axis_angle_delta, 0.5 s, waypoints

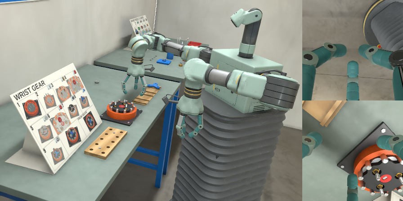R 370 -362 94, 1 0 -100, 54 84 0, 82, tips 0 -55 147, 40 23 147, -40 23 147. L 409 165 140, 0 0 -100, -16 -99 0, 21, tips 0 18 146, 16 -9 147, -16 -9 147. Base. Camera 1030 954 676, -46 -80 -39, -88 46 11

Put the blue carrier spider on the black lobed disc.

right position: -6.8 -6.5 -0.2; rotation: 0.00 0.02 1.00 13.4; gripper: 4.9; thumb: 0.0 2.1 0.0; index: -1.4 -0.8 0.0; middle: 1.3 -0.7 0.0
left position: 0.0 0.0 0.0; rotation: 0.11 -0.99 -0.05 0.3; gripper: 2.2; thumb: 0.0 0.0 0.0; index: 0.0 0.0 0.0; middle: -0.1 0.0 0.0
base: 0.0 0.0 0.0
